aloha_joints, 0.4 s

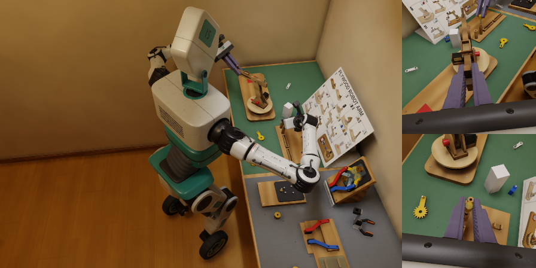R joints 68 73 -75 114 -75 48 -35, 471 -192 109, 30 63 -72, 91 -42 0, 14. L joints 50 58 -37 103 -67 71 -47, 478 155 203, 14 -81 -57, -98 -18 0, 11. Torso joints 310. Base. Camera -522 -830 1407, 37 51 -77, 77 -64 -5
[0.866, 1.017, -0.644, 1.803, -1.170, 1.247, -0.813, 0.09, 1.183, 1.274, -1.314, 1.984, -1.313, 0.831, -0.604, 0.11, 0.310, 0.000, 0.000, 0.000]

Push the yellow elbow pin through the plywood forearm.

[0.866, 1.017, -0.645, 1.803, -1.171, 1.247, -0.812, 0.00, 1.304, 1.195, -1.293, 2.089, -1.525, 0.993, -0.604, 0.00, 0.310, 0.000, 0.000, 0.000]
